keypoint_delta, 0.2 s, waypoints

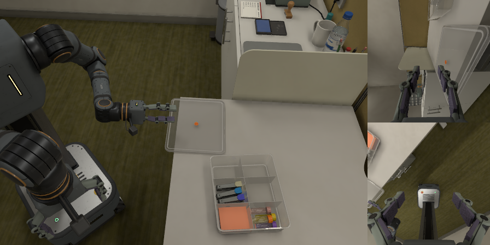R -223 592 216, 0 100 0, -76 0 -65, 106. L -51 807 660, 99 15 6, -14 98 -10, 45. Camera 900, 0 79 61, 100 0 0

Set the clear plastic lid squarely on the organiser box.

R501499500500501500500501500 L449533531514455485490453472
